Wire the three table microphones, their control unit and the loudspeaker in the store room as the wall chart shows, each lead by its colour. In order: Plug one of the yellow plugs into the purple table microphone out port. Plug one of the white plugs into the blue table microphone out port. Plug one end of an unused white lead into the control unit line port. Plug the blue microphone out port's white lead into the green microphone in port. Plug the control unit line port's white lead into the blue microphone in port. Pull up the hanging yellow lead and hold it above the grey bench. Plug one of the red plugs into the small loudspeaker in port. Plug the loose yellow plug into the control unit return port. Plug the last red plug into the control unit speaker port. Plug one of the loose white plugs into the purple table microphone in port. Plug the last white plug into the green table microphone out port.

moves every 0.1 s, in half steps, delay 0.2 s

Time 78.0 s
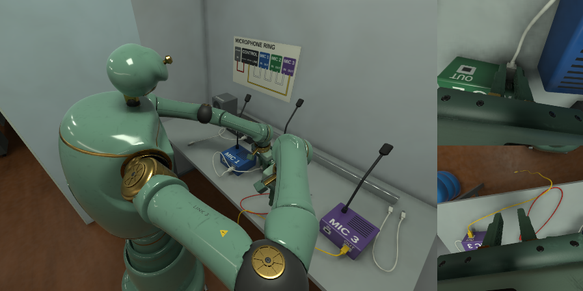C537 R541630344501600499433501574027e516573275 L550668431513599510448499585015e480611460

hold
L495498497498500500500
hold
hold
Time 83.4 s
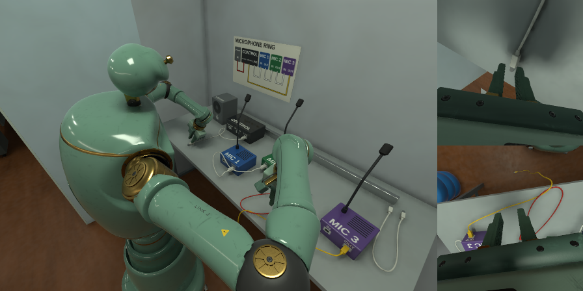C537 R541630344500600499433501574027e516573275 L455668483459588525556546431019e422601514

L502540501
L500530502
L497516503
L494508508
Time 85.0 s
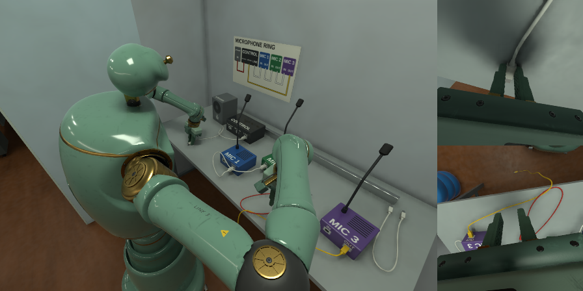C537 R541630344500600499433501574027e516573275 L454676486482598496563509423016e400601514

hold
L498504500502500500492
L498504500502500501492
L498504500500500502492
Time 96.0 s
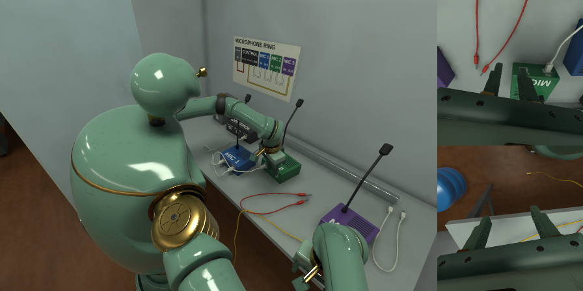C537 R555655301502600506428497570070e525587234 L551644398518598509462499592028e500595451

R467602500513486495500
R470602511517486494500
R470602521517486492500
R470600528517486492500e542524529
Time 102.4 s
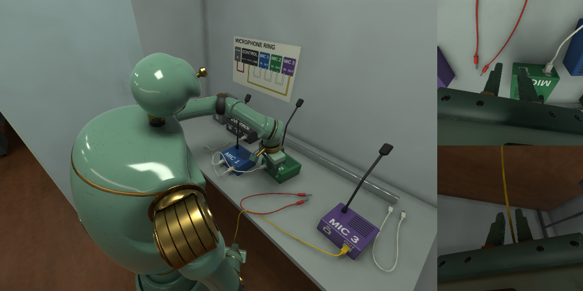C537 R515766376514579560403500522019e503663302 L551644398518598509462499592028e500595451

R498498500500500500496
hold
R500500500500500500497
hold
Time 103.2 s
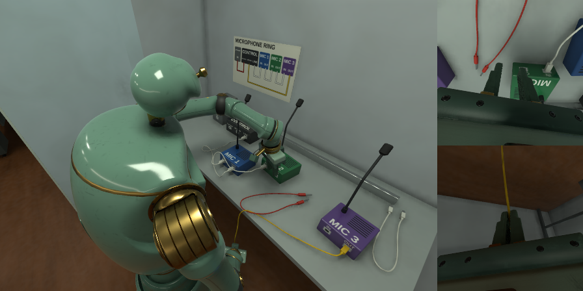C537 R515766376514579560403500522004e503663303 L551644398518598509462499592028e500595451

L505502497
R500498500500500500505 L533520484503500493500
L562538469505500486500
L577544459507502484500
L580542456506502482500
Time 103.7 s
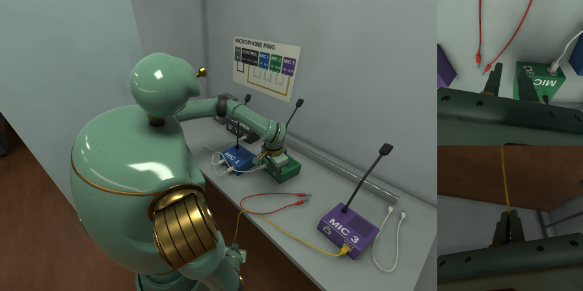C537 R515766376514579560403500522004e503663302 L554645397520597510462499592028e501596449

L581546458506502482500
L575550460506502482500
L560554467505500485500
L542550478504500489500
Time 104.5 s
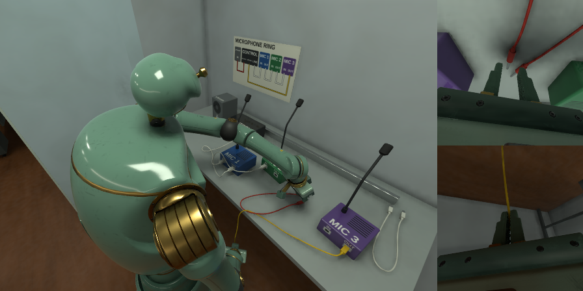C537 R515766376514579560403500522004e503663302 L581665383537591517462498593028e508609422

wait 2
L500498500
hold
L501498498
hold
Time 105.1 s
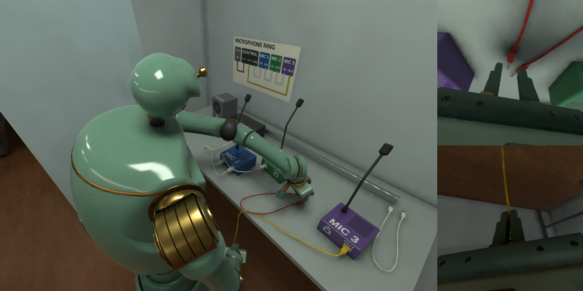C537 R515766376514579560403500522004e503663302 L581665383538591516463499593028e508610422

L500498498
hold
hold
L500518502
L503538503
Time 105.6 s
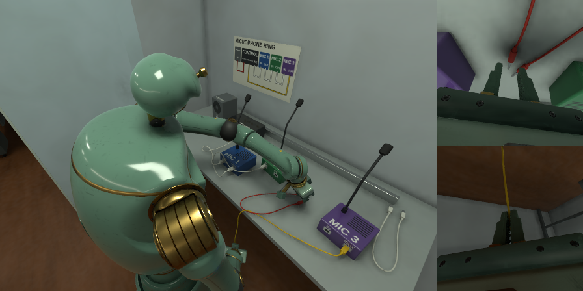C537 R515766376514579560403500522004e503663302 L581665383538591516463499593028e508610422

L503540503
L500532502
L498522500
L498514499
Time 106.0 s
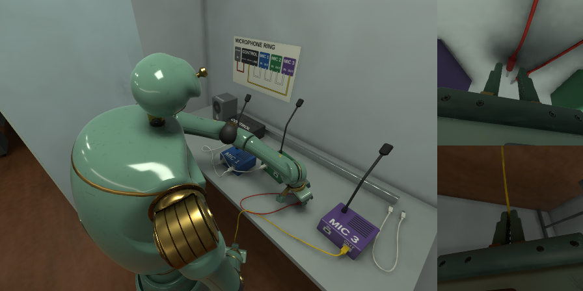C537 R515766376514579560403500522004e503663302 L582672384538591516463499593028e507612420

L500506500
L500502500
hold
L498498499500500500472
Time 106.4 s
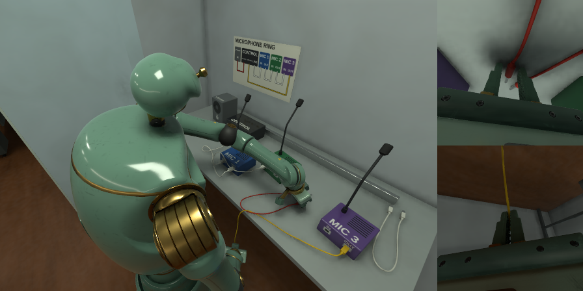C537 R515766376514579560403500522004e503663302 L582675384538591516463499593028e506614420

hold
hold
hold
hold
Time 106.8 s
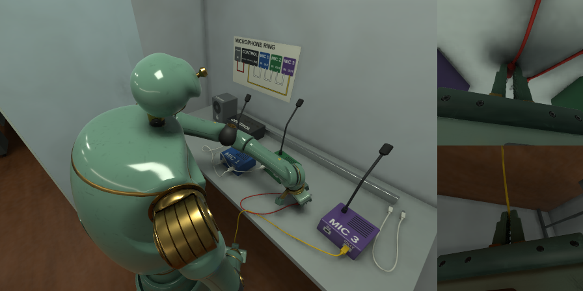C537 R515766376514579560403500522004e503663302 L582675383538591516463499593012e506614420

hold
L487468499
L474436496500502498500
L459420493499504494500e500468551
L446422490500508492500e497466556
L440424488500510490500
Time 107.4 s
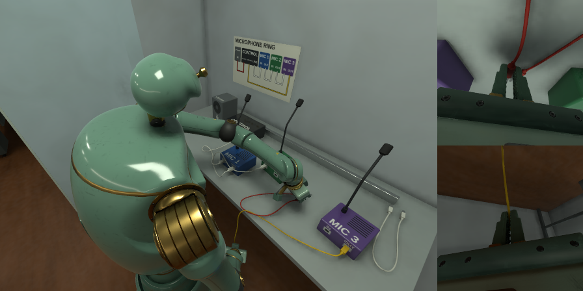C537 R516766376514579560403500522004e503663302 L578666383540591515464500593012e506612424

L437426486499510488500
L437424486499510488500
L438422488500510490500
L442420489500508490500
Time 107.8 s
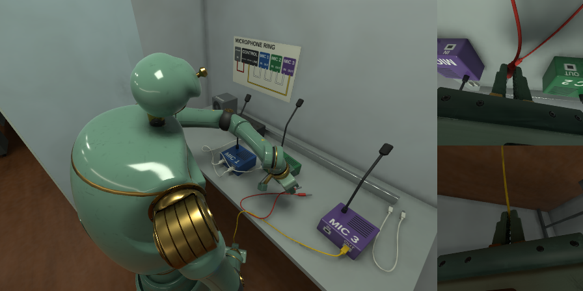C537 R515766376514579560403500522004e503663302 L567652380548587512470504595012e505606435

R500498500 L446416490500508490500
R500490500 L451412491500510490500
R500480498 L455412492502510489500
R499478496 L459408493502508489500
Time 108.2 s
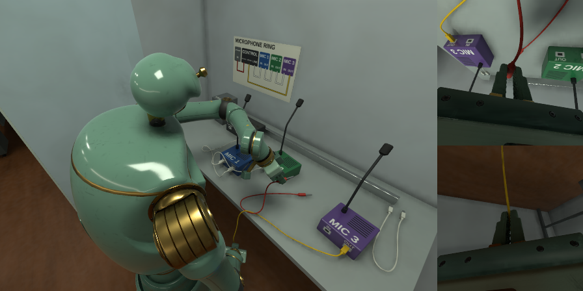C537 R515765376514579560403500522004e503663302 L554632378557582507478507597012e505596442

R499478494 L462406495501508487500
R499476496 L464404496501508487500
R499476496e529488485 L468406495501510487500e487436507
R499478496e527488485 L470404493501510485500e485440506
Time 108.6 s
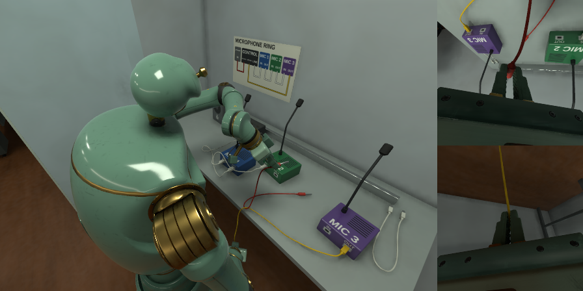C537 R515761375514579559403500523004e509661298 L545613376564576503486508599012e504581444

R498478499e523490486 L472402494501508485500e481438505
R497476497 L474400496501510485500e479436505
R500476498 L476400495502510483500e476444504
R500478498 L479402497502510481500e476450504
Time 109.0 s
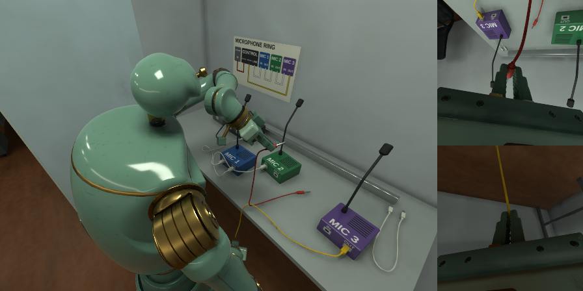C537 R515756375514579560403500522004e515659294 L539592375572569499494509599012e500567446

R500478498 L483402498502510481500e477458507
R500484498 L485400499504510483500e479462505
L486400501504510483500e478464503
L489398505502508481500e478468503
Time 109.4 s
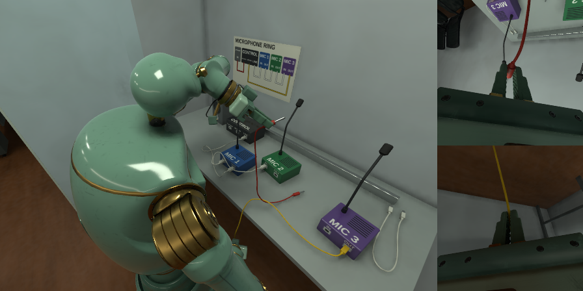C537 R515751374514579560403500522004e519656291 L535570375580559493502508600012e495556447

L491398506502506483500e480470503
L494400510503506485500e482474500
L495398514503506485500e482476502
L496400517501506485500e485480497
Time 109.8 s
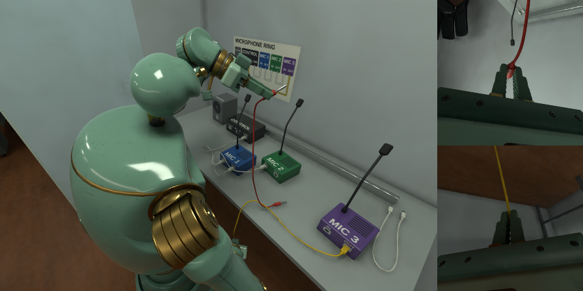C537 R515751374514579560403500522004e519656291 L533548376586549490509504599012e490548447

L496402517501504487500e487480497
L498408517502504489500e489480490
L499420513502502491500
L499452506503502493500
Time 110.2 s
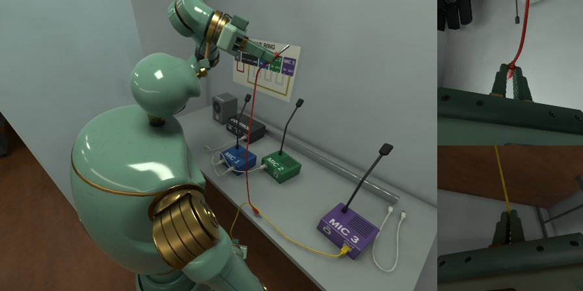C537 R515751374514579560403500522004e519656291 L532527380590541487513502599012e487543447

hold
L500500500500500498500
hold
hold
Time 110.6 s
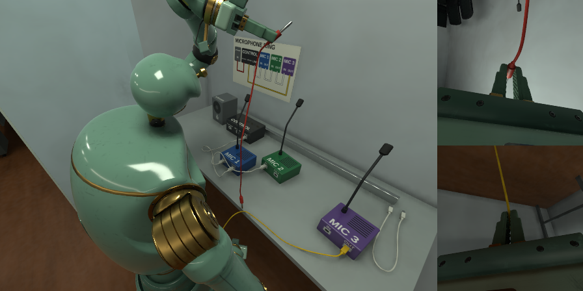C537 R515751374514579560403500522004e519656291 L532519381591538486515500599012e486541446

hold
hold
hold
hold
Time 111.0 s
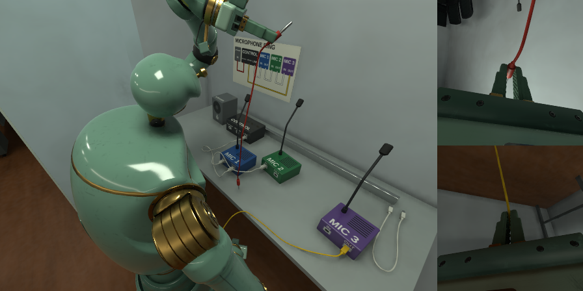C537 R515751374514579560403500522004e519656291 L532519381591538486515501599012e486541446

hold
hold
hold
hold
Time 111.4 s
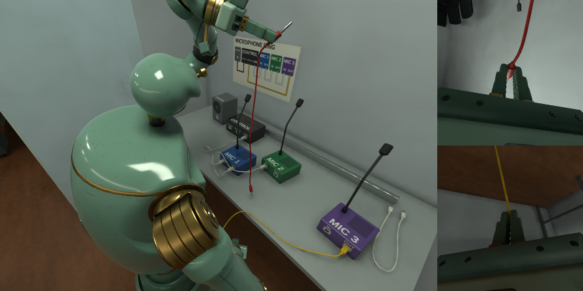C537 R515751374514579560403500522004e519656291 L532519381591538486515501599012e486541446

hold
hold
hold
hold
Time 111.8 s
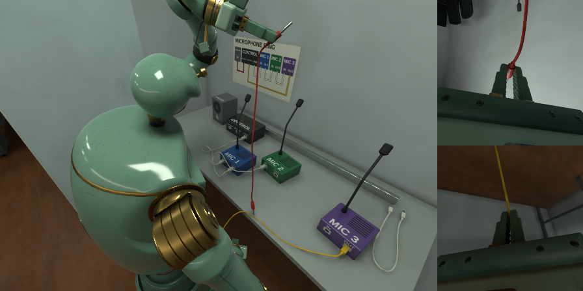C537 R515751374514579560403500522004e519656291 L532519381591538486515501599012e486541446

hold
hold
hold
hold
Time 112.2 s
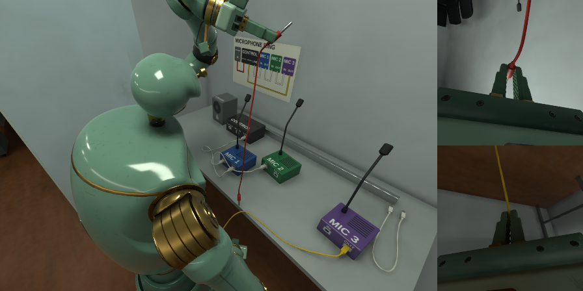C537 R515751374514579560403500522004e519656291 L532519381591538486515501599012e486541446

hold
hold
hold
hold
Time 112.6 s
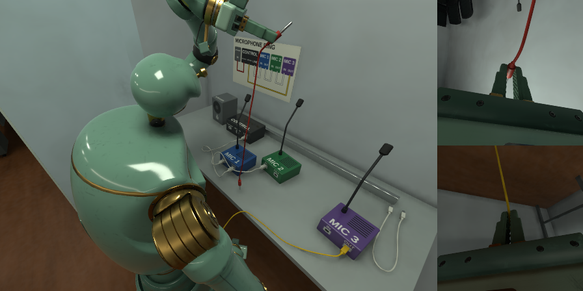C537 R515751374514579560403500522004e519656291 L532519381591538486515501599012e486541446

hold
hold
hold
hold
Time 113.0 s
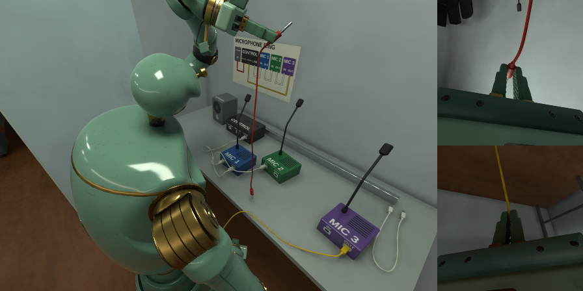C537 R515751374514579560403500522004e519656291 L532519381591538486515501599012e486541446

hold
hold
hold
hold
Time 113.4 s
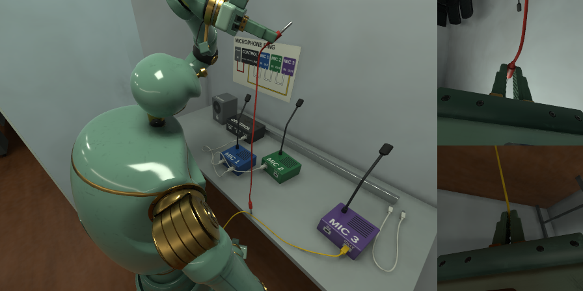C537 R515751374514579560403500522004e519656291 L532519381591538486515501599012e486541446

hold
hold
hold
hold
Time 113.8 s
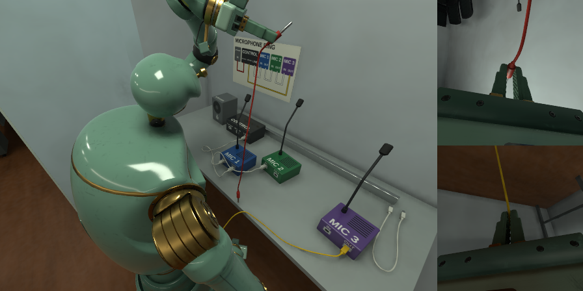C537 R515751374514579560403500522004e519656291 L532519381591538486515501599012e486541446

hold
hold
hold
hold
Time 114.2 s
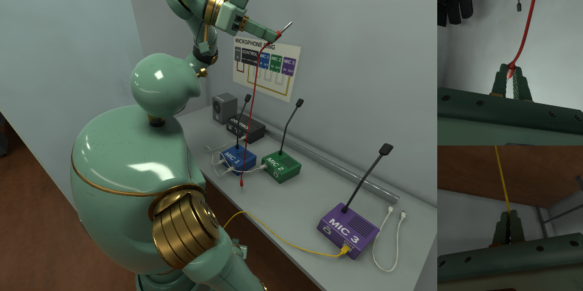C537 R515751374514579560403500522004e519656291 L532519381591538486515501599012e486541446

hold
hold
hold
hold
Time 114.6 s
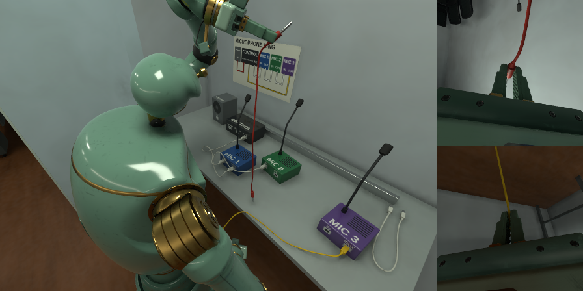C537 R515751374514579560403500522004e519656291 L532519381591538486515501599012e486541446

hold
hold
hold
hold
